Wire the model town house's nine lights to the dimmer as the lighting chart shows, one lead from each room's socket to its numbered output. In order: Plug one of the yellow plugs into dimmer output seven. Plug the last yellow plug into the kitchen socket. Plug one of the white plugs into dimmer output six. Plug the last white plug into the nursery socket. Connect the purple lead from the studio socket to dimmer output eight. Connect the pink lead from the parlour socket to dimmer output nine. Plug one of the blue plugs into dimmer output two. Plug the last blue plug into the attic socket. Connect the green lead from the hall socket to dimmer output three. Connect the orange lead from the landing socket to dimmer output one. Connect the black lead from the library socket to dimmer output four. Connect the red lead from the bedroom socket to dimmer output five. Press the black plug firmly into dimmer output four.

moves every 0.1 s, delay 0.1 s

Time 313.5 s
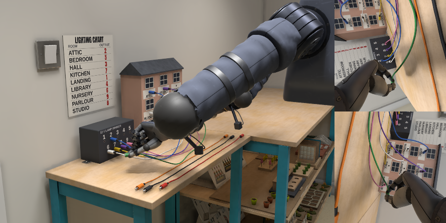C512 R533587615476553581403491477000t515536624i516557626m506544565r490542558l478541553e619515624 L471589512418553480524501403000t515464624i516442626m507456566r490458559l479459553e504539422

R490499504499486503500l500500499 L497497514501514500500t500493498i501508498m500500498l500500499
R490500503498486503500t501511497i501490497m500500499 L497496514501513500500t501491497i501509497
R489500502498485503500t501509497i501491497 L497496514501513500500t500494498i500506498m499500501l501500501
R489501501498485503500t501508498i501492498 L498496514500513500500i501506498m499500502r500500501e495489499
R489502500497485503500t501509497i502490496 L498495515500513500500r500501502l501500502
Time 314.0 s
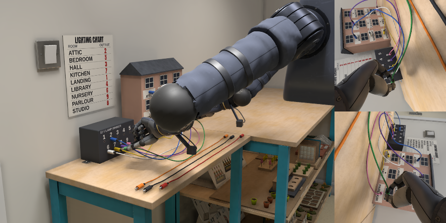C512 R527586617451552570414485451000t515536624i516557626m506545563r490543556l478541551e627514626 L469587521415553503498503400000t515464624i516442626m507456564r490457557l478459552e502535419

R489503500497485503500t501508498i501491497 L497495517501513499500t501493498
R488503499497485504500t501507498i501493498m500500501 L497495517501513499500t501494499m500500501
R487503498497487503500t501505499i501495499m500499502r500499501l501500501 L496494516501513500500
R488504498498488502500t501506498i501493498r500499502 L496495515501512500500
R488505498498490503500t501505498i501494498m500500502l501499502 L495497515501511500500
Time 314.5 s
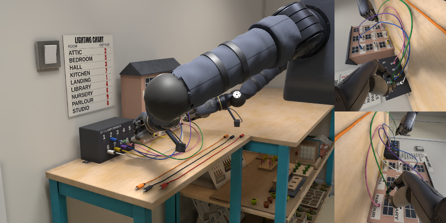C512 R519588616432552551431478431001t516536624i516558626m507545564r490543556l478541551e630519625 L468584531419553525473504404000t515464624i516442626m506456566r490458559l479459554e499530421

R488505498498492502500m500500502r500500502 L496497514501510499500
R488504496499493501500 L496498513500509499500
R489504494499495501500 L496500511500508500500
R489505493499496501500 L496501509501507500500
R489505492499497501500 L496501508501505499500
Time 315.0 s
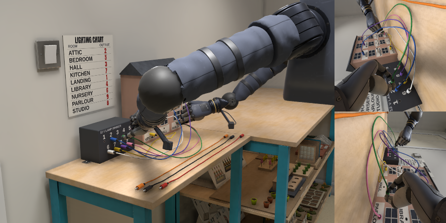C512 R513591614424551539443474422001t516535624i516557626m507544566r490542559l479540553e624521624 L466583539425553539456504410000t515464625i516442626m506456566r490458559l479459554e497527425

R489506492 L495502507500504500500
R489506492499499500500 L495503507500503500500
R489506493500498500500 L496504507500503500500
R491505493 L497504506500503500500
R493504494500499501500 L497503505500502500500
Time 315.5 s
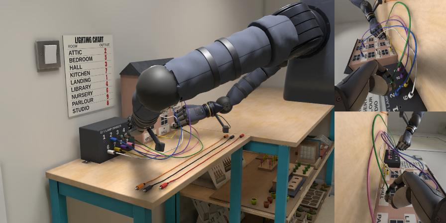C512 R506594609422551535446473420001t516535624i516557626m507544566r490542559l479540553e616523622 L463585543429553546449505414000t515464625i516442626m506456566r490458559l479459554e495527429

R495503496t500505499i501494498 L498502504
R497501498 L500501502500501500500
R499500499 L500501500
hold
hold
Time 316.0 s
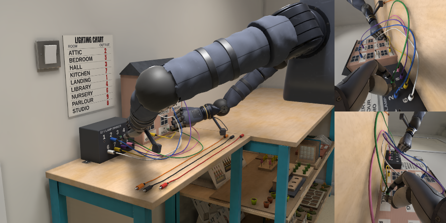C512 R504596607421551534447472420001t516535624i516557626m507544566r490542559l479540553e614525620 L462586545430553547447505416000t515464625i516442626m506456566r490458559l479459554e495528431

hold
R499500501 L500499501
R498499502 L499499501
R497499502 L498500501
R497500502 L498500501
hold
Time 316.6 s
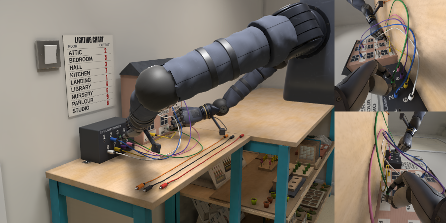C512 R503595608421550534447472420001t516535624i516557626m507544566r490542559l479540553e613525620 L462586545430553547447505415000t515464625i516442626m506456566r490458559l479459554e495528431

hold
hold
R500499500t500507498i501493498 Lt501493498l500501500
R499499501i501492498 L499500500t501492497i501507498
Rm500500499r500500499 Lm500500499r500499499l500500499
R499500501l500501499 L499499500i501508498
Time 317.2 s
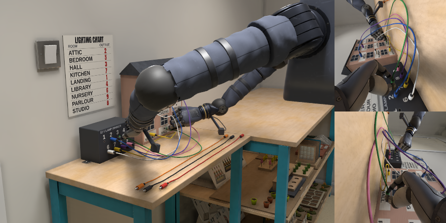C512 R502595609421550534447472420001t515535624i516557626m507544566r490542559l479540553e612525620 L461586546430553547447505416000t515464624i516442626m506456566r490458559l478460554e494527431

R498500502t500508498m500500498 L499499501
R498500502 L498500501
R498500502 L498500501
R498500502t501509498i501491497r500500499 L498499501
R497500502t501511497i502489496r500501498l500500499 L497499502t500492498i501509497m500500499r500500499
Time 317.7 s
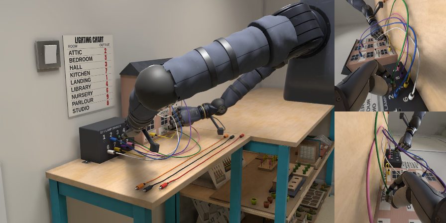C512 R501595609421551534448472420001t515535624i516556626m507544565r490542558l478541552e611524620 L461586546430553548447505416000t515463624i516442626m506456565r490458558l478459553e494527432

R496500503t501512496i502487495m500501499 L496500502t501490497i502511496r500500498l500499499
R495500504t502514496i503486495 L495501502t500489497i502512496m500499498
R495500504t502516495i503485494 L494501503t500487496i502513496l500499499
R495501504t502517494i503484493m500500499 L493501503t500485495i502514495r500499499
R494501504 L492501503t500485495i503517494
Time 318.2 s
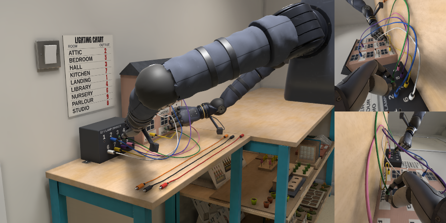C512 R501595610421551534448472419000t515535625i517556626m507545564r490543556l478541551e610524620 L460585546430553548447505416000t516463624i516442626m506455563r490458557l478458551e494527433

Rl500501499 L494501502
Ri501484494
hold
hold
hold
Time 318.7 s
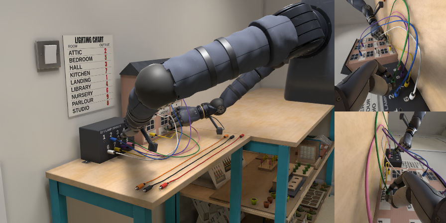C512 R500595610421551534448472419000t515535624i516556626m507545563r490543556l478542551e610524619 L460585547430553548446505416000t516463624i517442626m506455563r490457556l478458551e494527433

Rt501518494i503482493 Lt501483494i503517493
R495500504t501519493i503481492 Lt501482493i503519492
R494500504
R494500505t502519493 L496502502
R494500505 L495502502
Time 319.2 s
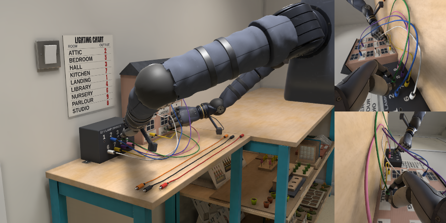C512 R500595609421551534448472419000t515535624i516556625m507545563r490543556l478542551e609524619 L460585547430553548447505416000t515462624i519443626m506455563r490457556l478458551e494527433

hold
hold
R495501504
hold
Lt503483493
